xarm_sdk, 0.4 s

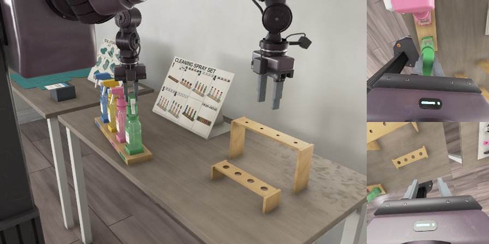R 475 -348 364, -1 0 -100, -27 -96 0, 50. L 391 194 242, 0 0 -100, 91 -42 0, 23. Base. Camera -239 -880 679, 58 71 -40, 78 -63 0
right.set_servo_cartesian([474.8, -347.7, 363.9, -179.9, 0.5, -15.5])
right.set_gripper_position(387)
left.set_servo_cartesian([390.7, 194.1, 242.3, -179.9, 0.1, 65.1])
left.set_gripper_position(178)
base.move(0.0, 0.0, 0.0)

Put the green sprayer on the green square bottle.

right.set_servo_cartesian([475.0, -347.9, 363.6, -179.9, 0.5, -15.5])
left.set_servo_cartesian([390.4, 194.6, 239.7, -179.7, -0.4, 16.9])
left.set_gripper_position(1)
base.move(-0.1, 0.0, 0.0)
